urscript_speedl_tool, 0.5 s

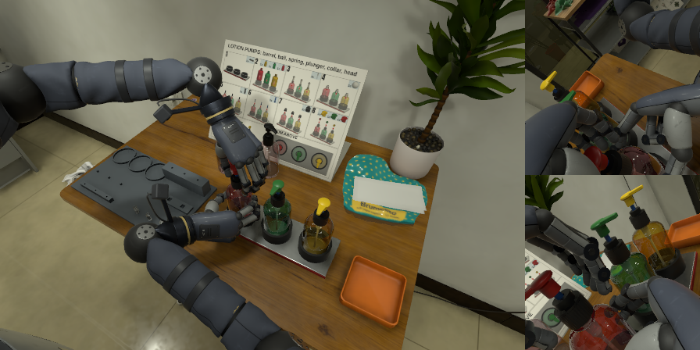R -60 521 422, 31 34 89, 94 0 -33, 53, tips 14 12 125, 24 79 125, 6 80 125, -10 43 56, -22 42 51. L -60 463 426, 0 100 0, -66 0 75, 52, tips 15 -13 124, 21 -80 126, 4 -80 125, -13 -81 122, -27 -83 109. Base. Camera 604, -1 72 69, 100 1 0

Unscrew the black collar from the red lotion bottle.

speedl(in_tool([0.000, 0.000, 0.000, 0.00, 0.00, 0.00]), a=5) # right
rq_move(154) # right
set_thumb([0.000, 0.000, 0.000]) # right
set_index([0.000, 0.000, 0.000]) # right
set_middle([0.000, 0.000, 0.000]) # right
set_ring([0.000, 0.000, 0.000]) # right
set_little([0.000, 0.000, 0.000]) # right
speedl(in_tool([-0.001, 0.000, 0.000, 0.01, -0.01, 1.81]), a=5) # left
rq_move(139) # left
set_thumb([0.000, -0.015, 0.002]) # left
set_index([0.000, 0.015, 0.001]) # left
set_middle([0.000, 0.015, 0.002]) # left
set_ring([0.000, 0.014, 0.000]) # left
set_little([0.000, 0.013, 0.000]) # left
set_base([0.000, 0.000, 0.000])
